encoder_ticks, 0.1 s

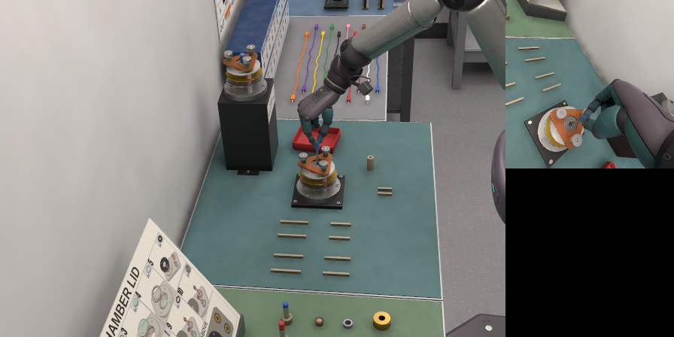R joints -3 35 -27 101 73 46 -104, 572 -55 169, 2 1 -100, 83 56 2, 0, tips 14 39 124, 16 54 125, 6 45 63, -11 43 56, -22 42 51. Torso joints 752. Base. Camera 308 1378 1180, 23 -77 -60, -97 -23 -8
2014,2446,1741,3196,2876,2570,863,0,14,39,124,16,54,125,6,45,63,-11,43,56,-22,42,51,752,0,0,2048

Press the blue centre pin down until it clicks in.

2011,2441,1739,3196,2871,2571,870,0,16,54,117,19,40,119,6,45,63,-11,43,56,-22,42,51,752,0,0,2048
